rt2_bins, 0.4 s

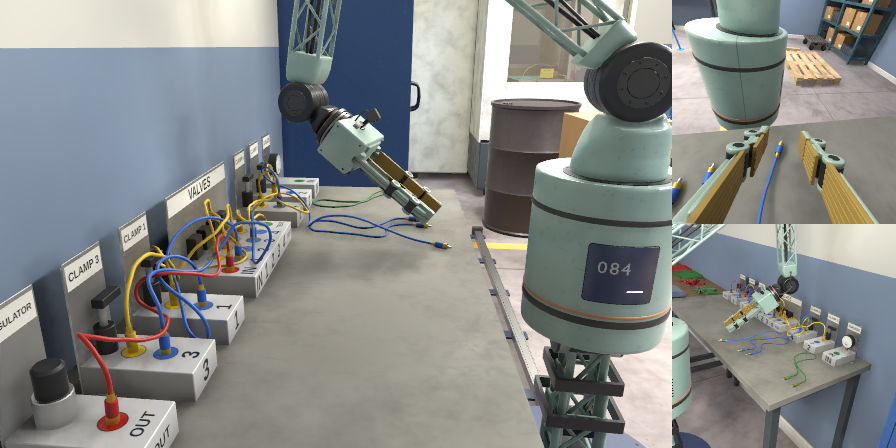R 80 -371 936, 20 78 -60, 97 -25 0, 52. Camera 1160 -372 1249, -94 -16 -31, -17 99 -1

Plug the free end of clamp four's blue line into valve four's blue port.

0 129 136 114 146 125 121 180
